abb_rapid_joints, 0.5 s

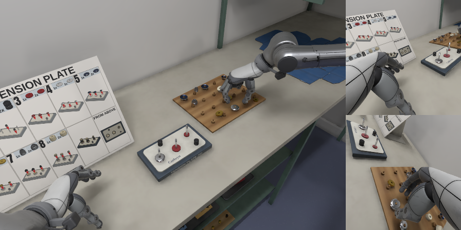R joints 13 90 -22 120 86 -44 -1, 537 -439 57, 0 0 -100, 82 57 0, 41, tips 14 22 134, 26 79 136, 6 79 136, -11 44 71. L joints 62 75 -72 117 -106 26 -134, 532 126 78, -6 -45 -89, -91 40 -14, 104, tips 9 10 133, 25 -112 135, 6 -113 135, -11 -113 131. Torso joints 682. Base. Camera 189 160 601, 56 -47 -68, -67 -74 -4
T_ROB_R: MoveAbsJ [12.7,90.0,-22.3,120.4,85.6,-43.9,-0.5], vmax, fine, tool0;
T_ROB_R: g_MoveTo 40.9;
T_ROB_R: Set_thumb [13.9,22.2,134.2];
T_ROB_R: Set_index [25.6,79.3,135.5];
T_ROB_R: Set_middle [6.3,79.3,135.7];
T_ROB_R: Set_ring [-10.5,43.6,71.4];
T_ROB_L: MoveAbsJ [62.0,74.6,-71.7,116.9,-106.2,26.1,-133.9], vmax, fine, tool0;
T_ROB_L: g_MoveTo 103.7;
T_ROB_L: Set_thumb [8.8,9.9,133.1];
T_ROB_L: Set_index [24.9,-112.5,134.8];
T_ROB_L: Set_middle [6.5,-112.6,135.3];
T_ROB_L: Set_ring [-11.4,-113.3,131.3];
Set_torso [681.5];
Set_base [0.0,0.0,0.0];

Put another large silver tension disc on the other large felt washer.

T_ROB_R: MoveAbsJ [12.7,89.7,-22.4,120.6,84.9,-43.8,-0.1], vmax, fine, tool0;
T_ROB_R: g_MoveTo 41.1;
T_ROB_R: Set_thumb [13.8,21.8,134.3];
T_ROB_R: Set_ring [-10.5,43.6,71.5];
